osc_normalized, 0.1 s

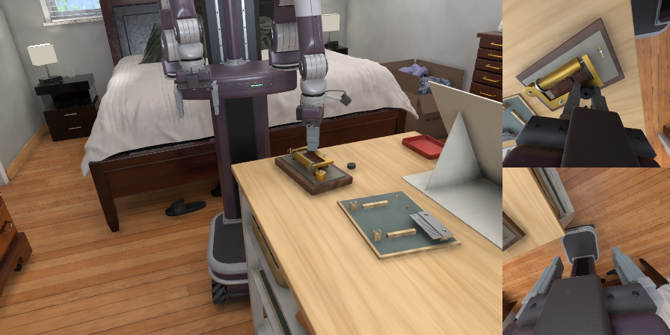R 336 -113 184, 0 0 -100, 0 -100 0, 94. L 413 214 79, 0 0 -100, -94 34 0, 24. Base. Camera 1370 23 505, -89 0 -45, 4 100 -7

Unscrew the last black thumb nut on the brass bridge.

[0.000, 0.000, 0.000, 0.000, 0.000, 0.000, -1.00, 0.000, 0.000, 0.000, 0.001, 0.000, 0.331, 0.74, 0.000, 0.000, 0.000]
